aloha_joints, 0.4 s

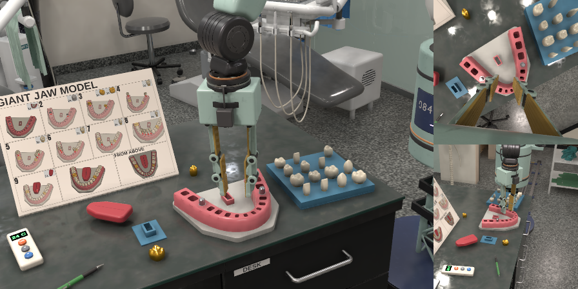R joints -8 49 99 0 33 136, 822 108 99, -2 0 -100, -79 62 1, 45. Torso joints 155. Base. Camera 1235 996 689, -35 -83 -45, -91 42 -6
[-0.136, 0.855, 1.734, -0.003, 0.570, 2.372, 0.25, 0.155, 0.000, 0.000, 0.000]

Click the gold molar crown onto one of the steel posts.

[-0.139, 0.956, 1.465, 0.000, 0.727, 2.535, 0.25, 0.155, 0.000, 0.000, 0.000]
